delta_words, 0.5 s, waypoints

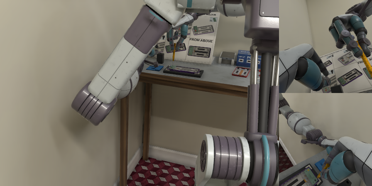R 185 317 1444, -8 99 -12, -98 -10 -15, 0, tips 22 46 153, 25 67 155, 9 56 78. L 97 347 1526, 44 36 82, 4 91 -42, 0, tips 22 -45 154, 25 -71 155, 9 -55 93. Base. Camera 1254, 1 37 93, 100 -3 0

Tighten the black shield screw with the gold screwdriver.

R left 1 up 4 away 2 tipnear 1 ccw 9 open 1t505519493i503482493m500500500 L right 0 open 1t500500500i500500501m500499500 B500500500
